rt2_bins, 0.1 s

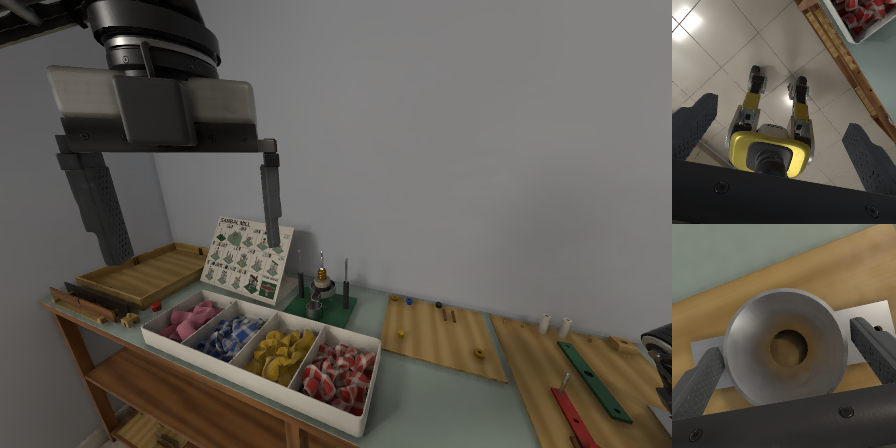R 169 -740 899, -35 -35 -87, -70 71 0, 110. L 340 32 1316, 0 0 -100, 0 -100 0, 110. Base. Camera 129 -27 1388, 91 -28 -30, -29 -96 0

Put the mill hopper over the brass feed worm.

0 128 128 128 128 128 128 93 128 128 128 128 128 128 0 128 128 128
